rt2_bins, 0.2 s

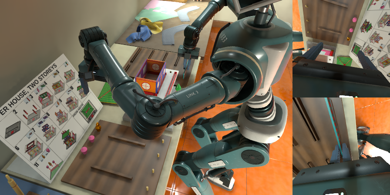R 331 -207 31, 1 0 -100, -98 -20 -1, 10. L 429 394 234, 0 0 -100, 98 21 0, 110. Base. Camera -12 853 749, 38 -66 -65, -87 -49 0

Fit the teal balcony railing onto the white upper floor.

0 128 128 128 128 128 128 254 128 128 128 128 128 128 0 128 128 128
